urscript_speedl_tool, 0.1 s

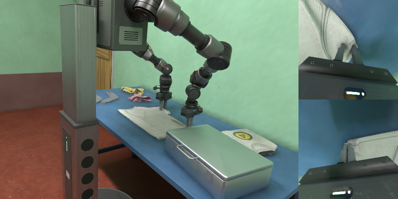R 271 510 1208, 4 100 3, -81 5 -58, 2. L 137 526 1542, 0 100 1, 81 -1 58, 23. Base. Camera 541, 2 29 96, 100 -8 0

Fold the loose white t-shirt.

speedl(in_tool([0.000, 0.000, 0.000, 0.00, 0.00, 0.00]), a=5) # right
rq_move(255) # right
speedl(in_tool([0.001, -0.003, 0.004, -0.04, 0.00, 0.00]), a=5) # left
rq_move(208) # left
set_base([0.000, 0.000, 0.00])
